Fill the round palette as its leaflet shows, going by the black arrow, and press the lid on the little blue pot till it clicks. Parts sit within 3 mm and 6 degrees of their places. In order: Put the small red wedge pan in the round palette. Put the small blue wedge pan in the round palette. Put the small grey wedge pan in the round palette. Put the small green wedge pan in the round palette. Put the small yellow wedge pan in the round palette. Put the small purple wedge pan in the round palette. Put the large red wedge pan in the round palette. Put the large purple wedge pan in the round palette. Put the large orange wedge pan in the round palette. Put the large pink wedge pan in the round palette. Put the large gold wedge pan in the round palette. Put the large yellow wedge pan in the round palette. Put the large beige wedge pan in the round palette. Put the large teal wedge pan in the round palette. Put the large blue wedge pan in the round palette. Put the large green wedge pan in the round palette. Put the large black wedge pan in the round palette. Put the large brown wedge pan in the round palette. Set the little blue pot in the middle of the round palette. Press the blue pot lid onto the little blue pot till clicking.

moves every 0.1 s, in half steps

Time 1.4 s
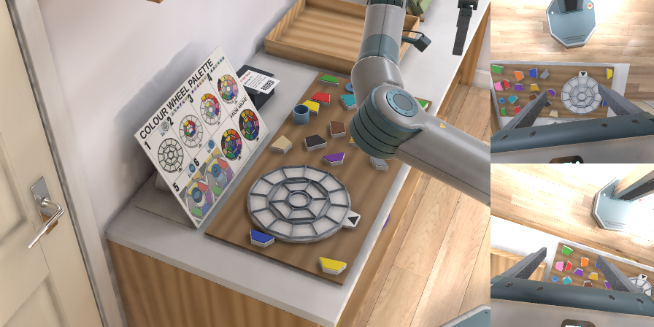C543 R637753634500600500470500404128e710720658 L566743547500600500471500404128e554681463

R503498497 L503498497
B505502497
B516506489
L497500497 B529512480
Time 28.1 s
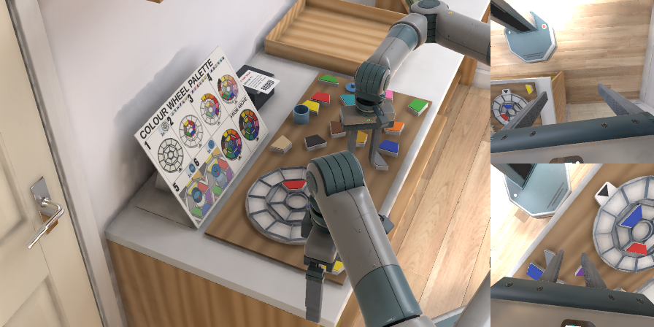C543 R568807574499600500401499489045e621743646 L528743425500600500462500407128e561711356

R586528572501458498500
R556528545501472498500
R530524523
R514516512
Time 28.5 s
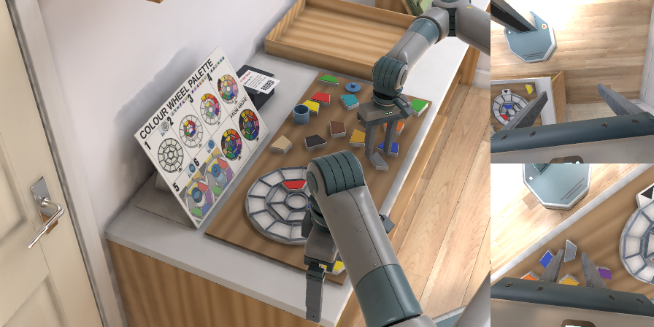C543 R581812586499600500406499466045e635744652 L528743425500600500462500407128e561711356

hold
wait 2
R503500500
hold
hold
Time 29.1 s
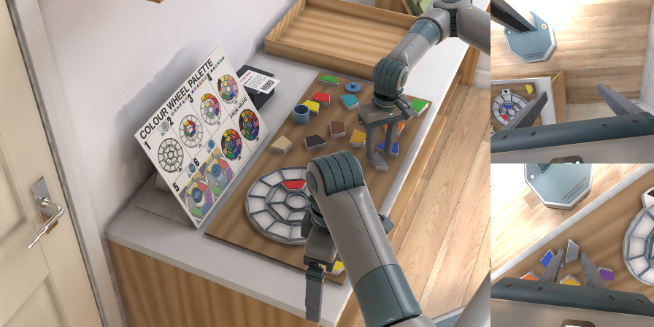C543 R582813586500600500406500465045e636744652 L528743425500600500462500407128e561711356

hold
R504510498
R505522497500502500500
R505528497
R501526498
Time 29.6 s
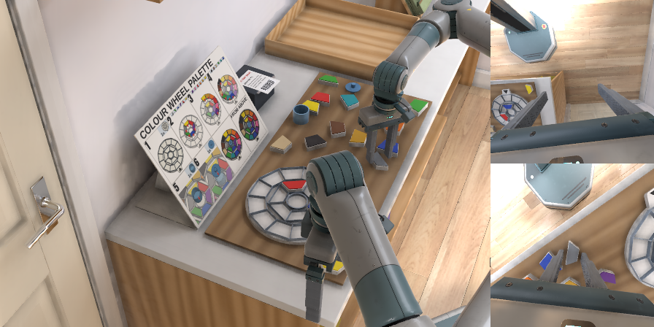C543 R582816586500600500406500466045e636746652 L528743425500600500462500407128e561711356

R500518500
R502510501500500500475
hold
hold
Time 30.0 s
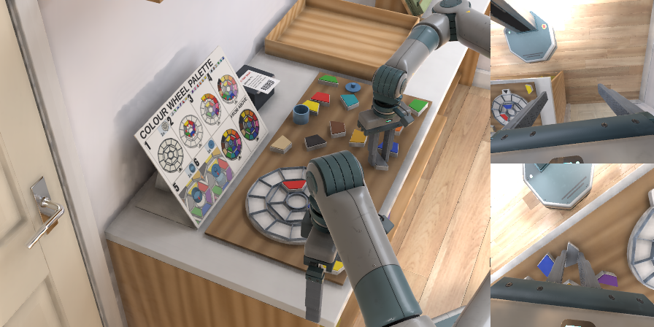C543 R582818586500600500406500466029e636747651 L528743425500600500462500407128e561711356

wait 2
R504486501
R502470501500502500500
R497452497499508502500
R489442491500518500500e477466499
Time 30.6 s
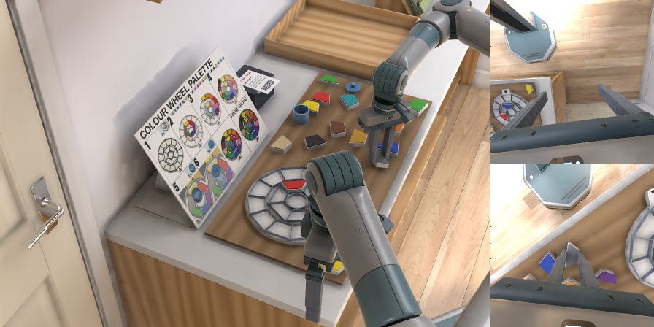C543 R582815586500600500406500467029e636746652 L528743425500600500462500407128e561711356

R471444478500538500500
R450454466500560500500
R429468454500584500500
R416482445500602500500
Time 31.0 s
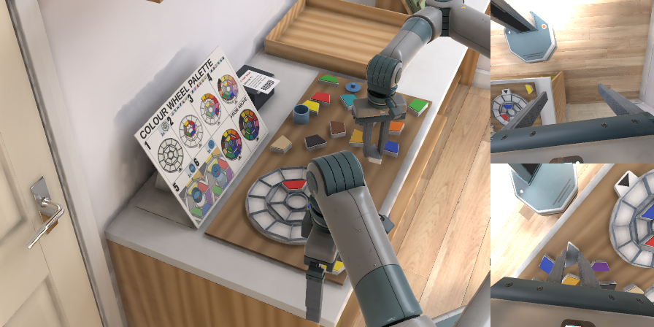C543 R577808583500600500401500488029e627742649 L528743425500600500462500407128e561711356

R410490440500614500500
R407498437499618502500 L503498500
R405498436500620503500
R405500436500622503500
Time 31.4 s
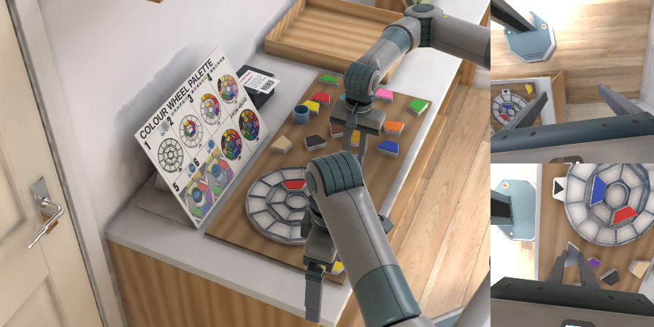C543 R563806573501600500411501546029e612745640 L528743425500600500462500407128e561711356

R405500436500622503500
R405500436500622503500
R405498436500622503500e418510421
R405496433502622501500
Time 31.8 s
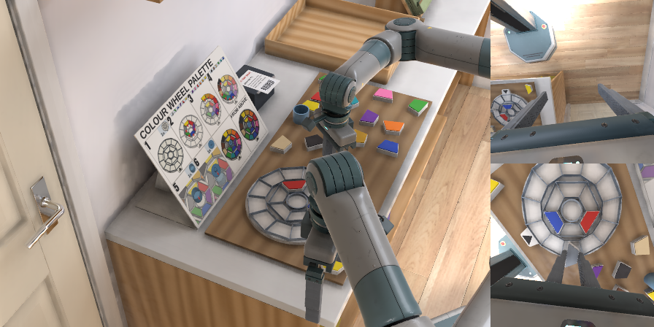C543 R546807562500600500466500594029e598748628 L528743425500600500462500407128e561711356

R405496433500622503500
R403498432500622503500
R405498433500622503500
R406496434500620503500
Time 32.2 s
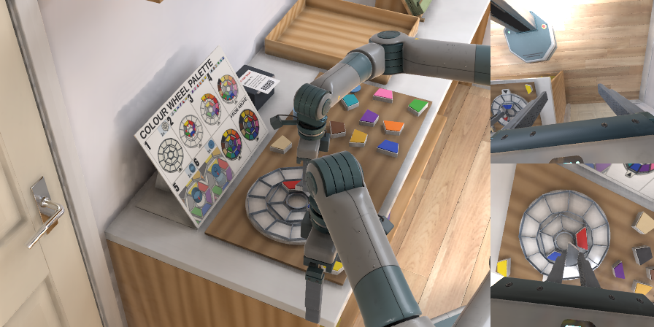C543 R530806551501600500531500595029e586749614 L528743425500600500462500407128e561711356

R414500441500610503500
R426506448500598503500
R444514461500574503500
R462520476499550502500
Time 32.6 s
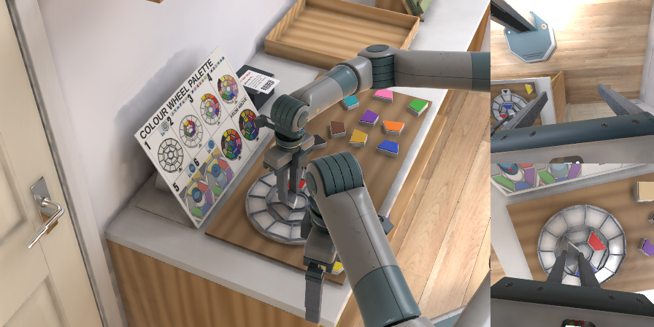C543 R517807543500600500576499565029e578751601 L528743425500600500462500407128e561711356

R479522488499528502500
R490518497
hold
R502504501
